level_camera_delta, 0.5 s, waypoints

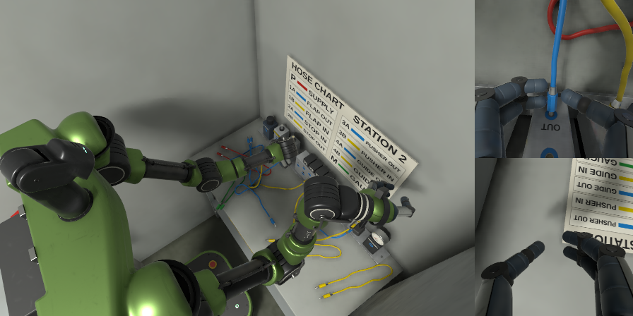R 317 709 306, 69 57 45, -65 21 73, 24, tips 0 -21 145, 12 20 147, -12 20 147. L 86 1240 739, 11 99 8, -54 0 84, 16, tips 0 17 130, 12 -16 130, -12 -16 130. Base. Camera 1277, -8 85 52, 100 10 0

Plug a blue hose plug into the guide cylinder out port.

R500500500500500500501t500500500i500500500m500500500 L502502498500499499491t500495500i500505500m500505500 B500500500
